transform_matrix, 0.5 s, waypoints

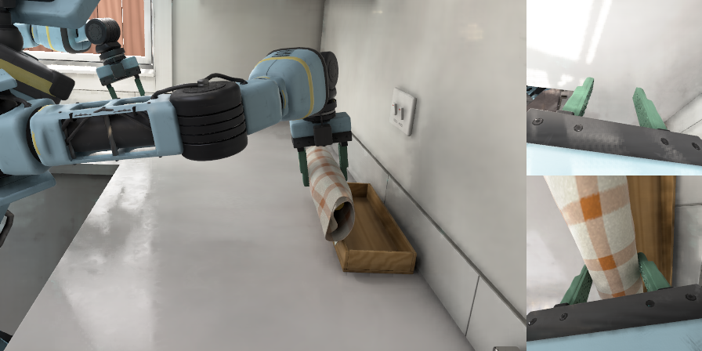R 622 -381 106, 15 -10 -98, 83 -53 18, 64. L 469 266 132, 25 -30 -92, 90 -28 34, 60. Base. Camera -21 -1081 433, 54 77 -33, 83 -56 6
right matrix: 0.538 0.829 0.153 0.622 0.843 -0.528 -0.102 -0.381 -0.004 0.183 -0.983 0.106; gripper: 0.064
left matrix: 0.356 0.900 0.252 0.469 0.913 -0.277 -0.299 0.266 -0.200 0.337 -0.920 0.132; gripper: 0.060
base: 0.000 0.000 0.000

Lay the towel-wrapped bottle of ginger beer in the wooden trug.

right matrix: 0.538 0.834 0.124 0.685 0.843 -0.532 -0.079 -0.421 0.000 0.147 -0.989 0.062; gripper: 0.055
left matrix: 0.356 0.900 0.253 0.469 0.913 -0.277 -0.300 0.266 -0.200 0.337 -0.920 0.133
